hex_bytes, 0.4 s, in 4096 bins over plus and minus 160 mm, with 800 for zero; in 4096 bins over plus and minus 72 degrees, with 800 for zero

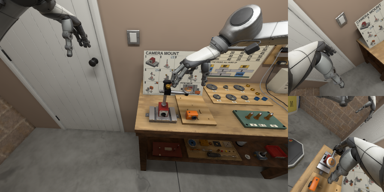R 188 247 374, 0 100 0, -100 0 6, 104, tips 9 -10 133, 25 112 135, 7 112 136, -11 44 71. L -262 132 460, 0 100 0, -5 0 -100, 104, tips 9 10 133, 25 -112 135, 7 -113 135, -11 -113 131. Base. Camera 485, 0 64 77, 100 0 0

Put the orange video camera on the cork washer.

6E66AA7C58008008003AB8218B68107FE7468107FE7447FE800800800800800800800800800000800800800800800800800800800800800800800800800
